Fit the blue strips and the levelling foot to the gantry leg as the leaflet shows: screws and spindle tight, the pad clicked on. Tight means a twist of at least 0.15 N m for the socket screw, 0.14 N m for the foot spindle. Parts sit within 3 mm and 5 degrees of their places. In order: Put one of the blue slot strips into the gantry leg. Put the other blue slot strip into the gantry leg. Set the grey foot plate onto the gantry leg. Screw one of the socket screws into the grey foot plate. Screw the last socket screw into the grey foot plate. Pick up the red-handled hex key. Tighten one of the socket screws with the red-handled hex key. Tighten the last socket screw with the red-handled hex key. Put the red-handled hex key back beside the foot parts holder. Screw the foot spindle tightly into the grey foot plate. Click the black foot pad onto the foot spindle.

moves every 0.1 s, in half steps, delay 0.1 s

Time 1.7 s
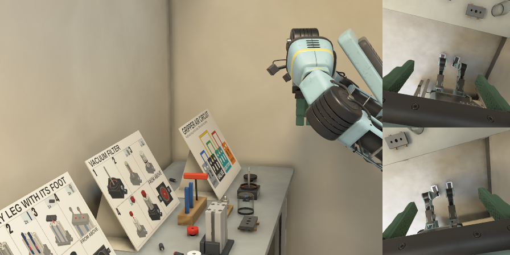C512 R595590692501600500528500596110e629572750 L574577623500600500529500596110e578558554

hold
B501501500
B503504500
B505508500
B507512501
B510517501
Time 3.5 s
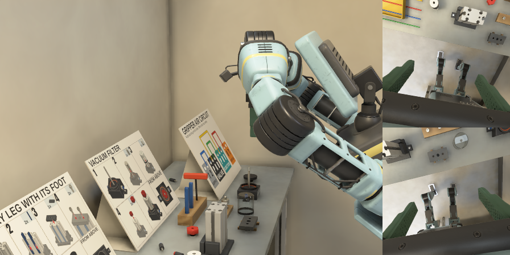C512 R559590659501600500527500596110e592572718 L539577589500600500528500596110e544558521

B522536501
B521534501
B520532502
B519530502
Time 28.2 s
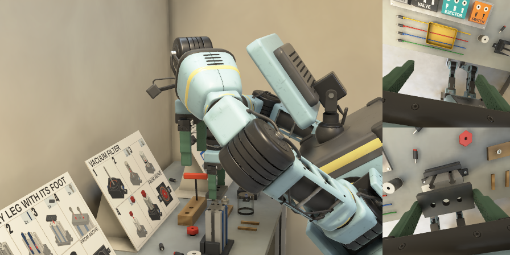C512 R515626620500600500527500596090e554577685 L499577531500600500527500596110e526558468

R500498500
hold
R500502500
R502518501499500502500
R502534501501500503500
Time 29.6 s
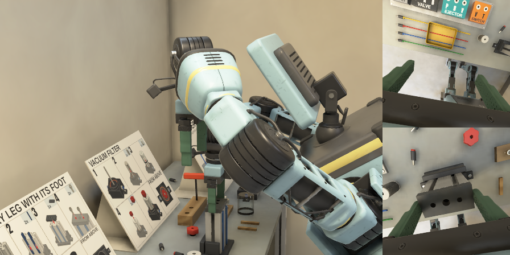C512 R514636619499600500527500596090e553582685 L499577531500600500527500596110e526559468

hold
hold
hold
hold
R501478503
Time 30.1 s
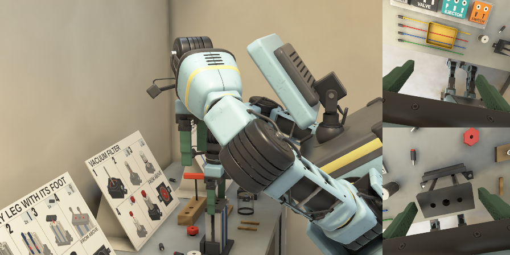C512 R514636619499600500527500596110e553582685 L499577531500600500527500596110e526559468

R502458514499500497500
R503462547e532484527
R506480581499500497460
R506492601500496500460
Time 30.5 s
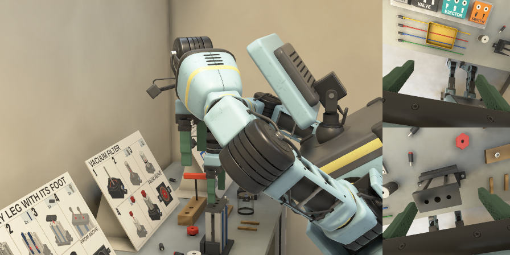C512 R515629626500600500527500596110e556579688 L499577531500600500527500596110e526559468

R506502605500492500460
R505522603502488501460e561524551
R504542594502484501460
R504564576501480498461
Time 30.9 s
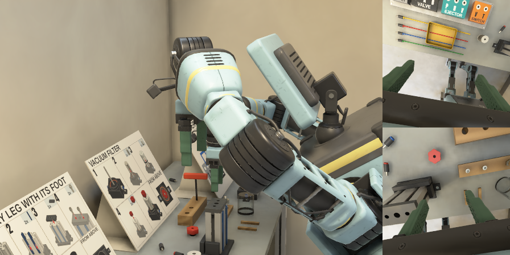C512 R516632649499600500520500598060e570584701 L499577531500600500527500596110e526559468

R505584559501482498500
R503590543502486501500
R501582531502490501500e516530514
R501564522
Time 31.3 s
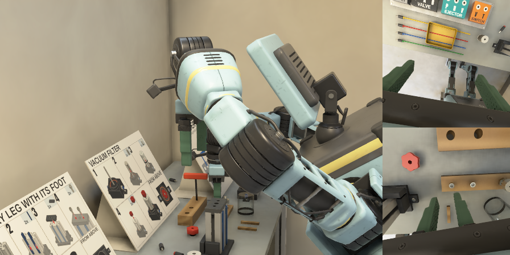C512 R517650661500600500508500600028e577594707 L499577531500600500527500596110e526559468

R501542513500498500500
R501522507
hold
hold
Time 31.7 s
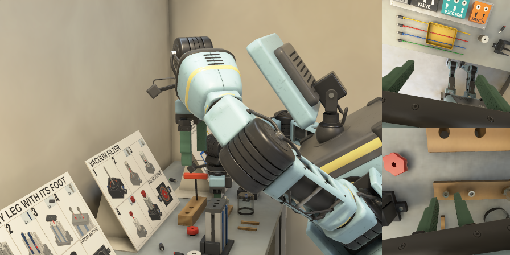C512 R517658664500600500506500600028e579597708 L499577531500600500527500596110e526558468

hold
R498514499500500500503
R496528498
R496530498500500500495
R498522499
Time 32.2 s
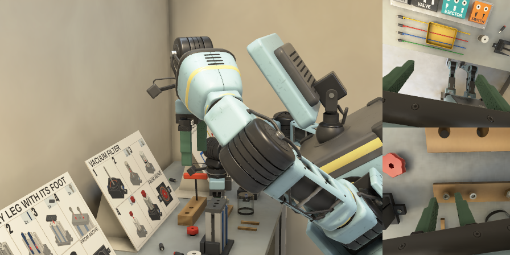C512 R517661664500600500506500600031e578599708 L500577531500600500527500596110e526558468

R500512500
hold
hold
R501500498500500500474
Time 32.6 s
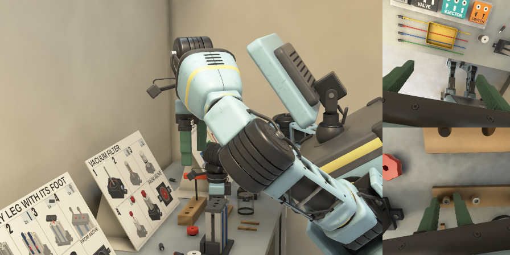C512 R516664664500600500506500600026e578600708 L499577531500600500527500596110e526558468

hold
R500500500
hold
hold
hold
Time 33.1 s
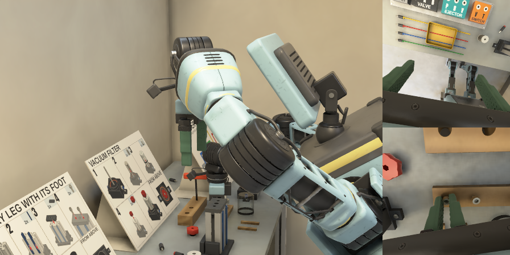C512 R516664663500600500506500600012e578600708 L499577531500600500527500596110e526558468

R500476500
R500450500
R500424500500492500500
R499408497500484500500e502460496 Le500500500
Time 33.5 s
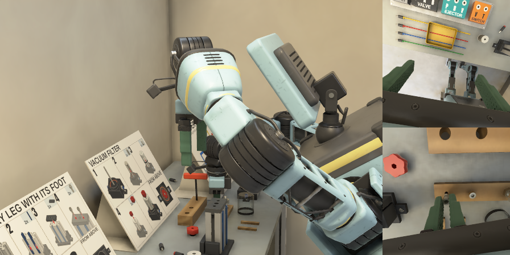C512 R516659664500600500506500600012e578598708 L499577531500600500527500596110e526558468

R499400487500474500500e495454491
R499400473500464500500e485454485
R496410450501460498500
R493426427501460498500
